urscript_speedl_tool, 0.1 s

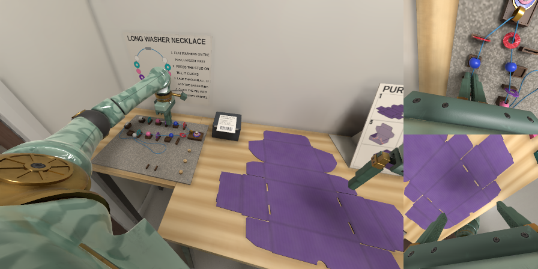R 366 278 120, 0 100 0, 79 0 -62, 110. L -159 427 567, 1 100 0, -23 0 -97, 4. Base. Head 38 42. Camera 453, 0 67 74, 100 0 0

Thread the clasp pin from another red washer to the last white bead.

speedl(in_tool([0.000, 0.000, 0.000, 0.00, 0.00, 0.00]), a=5) # right
rq_move(0) # right
speedl(in_tool([0.000, 0.000, 0.003, 0.00, 0.00, 0.00]), a=5) # left
rq_move(159) # left
set_base([0.000, 0.000, 0.00])
set_head([0.00, 0.00])
